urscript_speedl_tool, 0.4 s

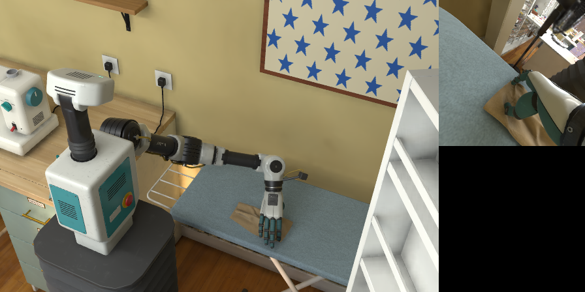R 219 1457 1255, 14 99 -3, -19 -1 -98, 77, tips 16 31 122, 21 98 125, 4 147 108, -17 140 103, -36 120 88. Camera 1490, 0 65 76, 100 -1 0

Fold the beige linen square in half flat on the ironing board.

speedl(in_tool([0.001, -0.001, -0.001, 0.00, 0.00, 0.00]), a=5)
rq_move(24)
set_thumb([0.000, 0.000, 0.003])
set_index([0.002, 0.041, -0.017])
set_middle([0.000, 0.000, 0.000])
set_ring([0.000, 0.000, 0.000])
set_little([0.000, 0.000, 0.000])
